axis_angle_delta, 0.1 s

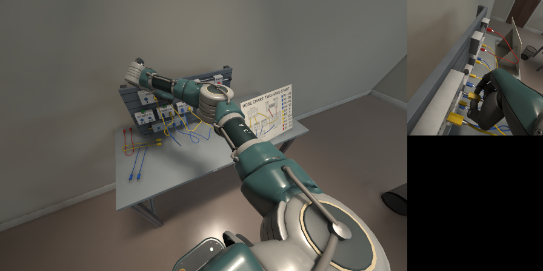R 747 -204 1041, 40 1 -92, -18 -98 -9, 3, tips 18 33 106, 18 58 108, 6 45 63, -10 43 56, -22 42 51. Base. Head -32 48. Camera 122 -45 1450, 57 -35 -74, -53 -85 0

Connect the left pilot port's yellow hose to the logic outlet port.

position: 0.2 0.1 0.1; rotation: -0.75 0.66 0.00 0.5; gripper: 0.0; thumb: 0.0 0.5 -0.2; index: 0.1 -0.5 -0.2; middle: 0.0 0.0 0.0; ring: 0.0 0.0 0.0; little: 0.0 0.0 0.1
base: 0.0 0.0 0.0
head: 0.1 0.0
